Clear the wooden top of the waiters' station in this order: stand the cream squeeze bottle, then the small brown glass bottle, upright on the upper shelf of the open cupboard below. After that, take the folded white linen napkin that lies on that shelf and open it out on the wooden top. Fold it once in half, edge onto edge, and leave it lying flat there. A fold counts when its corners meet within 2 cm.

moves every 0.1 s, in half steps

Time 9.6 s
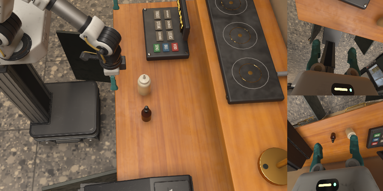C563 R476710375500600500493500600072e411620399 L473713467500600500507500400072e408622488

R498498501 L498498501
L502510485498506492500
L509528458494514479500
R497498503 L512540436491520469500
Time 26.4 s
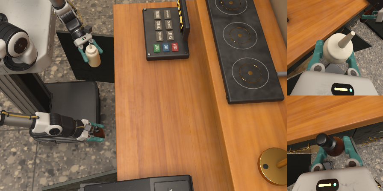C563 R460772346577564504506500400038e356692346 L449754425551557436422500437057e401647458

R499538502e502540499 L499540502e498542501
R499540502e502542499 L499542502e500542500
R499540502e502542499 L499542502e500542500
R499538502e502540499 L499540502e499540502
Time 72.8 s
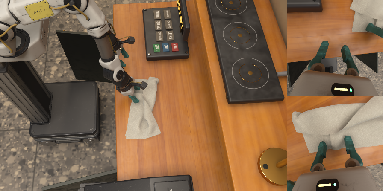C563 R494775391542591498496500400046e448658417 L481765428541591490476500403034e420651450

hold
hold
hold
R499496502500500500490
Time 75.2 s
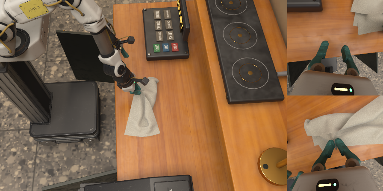C563 R496767391542591499496500400001e445650414 L480765428541591490476500403034e420651450

hold
hold
hold
hold
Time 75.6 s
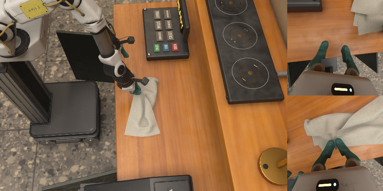C563 R496767391542591499496500400001e445650414 L480765428541591490476500403034e420651450

hold
hold
hold
hold
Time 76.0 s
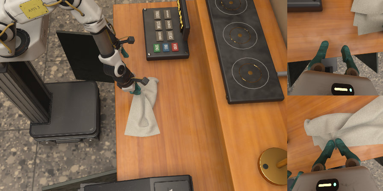C563 R496767391542591499496500400001e445650414 L480765428541591490476500403034e420651450

hold
hold
hold
hold
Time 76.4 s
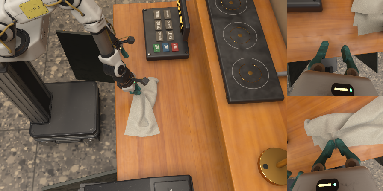C563 R496767391542591499496500400001e445650414 L480765428541591490476500403034e420651450

hold
hold
hold
hold
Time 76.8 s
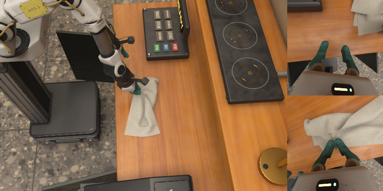C563 R496767391542591499496500400001e445650414 L480765428541591490476500403034e420651450

hold
hold
hold
hold
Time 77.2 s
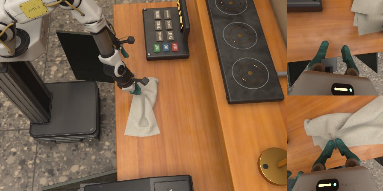C563 R496767391542591499496500400001e445650414 L480765428541591490476500403034e420651450

hold
hold
hold
hold
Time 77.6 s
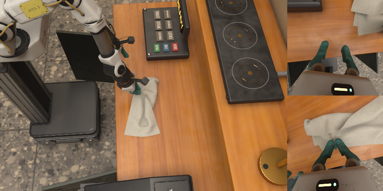C563 R496767391542591499496500400001e445650414 L480765428541591490476500403034e420651450

hold
hold
hold
hold
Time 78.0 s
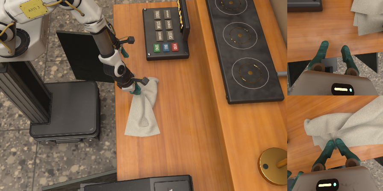C563 R496767391542591499496500400001e445650414 L480765428541591490476500403034e420651450

hold
hold
hold
hold
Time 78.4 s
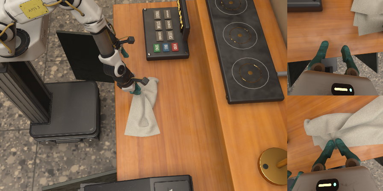C563 R496767391542591499496500400001e445650414 L480765428541591490476500403034e420651450

hold
hold
hold
hold
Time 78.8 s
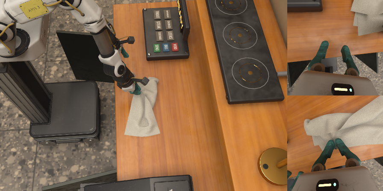C563 R496767391542591499496500400001e445650414 L480765428541591490476500403034e420651450

hold
hold
hold
hold
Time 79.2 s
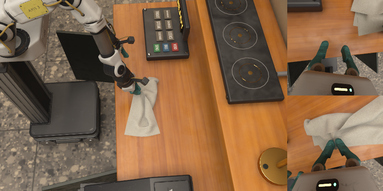C563 R496767391542591499496500400001e445650414 L480765428541591490476500403034e420651450

hold
hold
hold
hold
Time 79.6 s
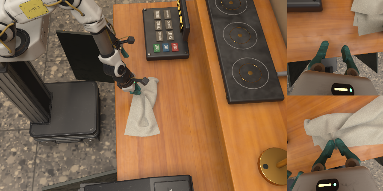C563 R496767391542591499496500400001e445650414 L480765428541591490476500403034e420651450

hold
hold
hold
hold
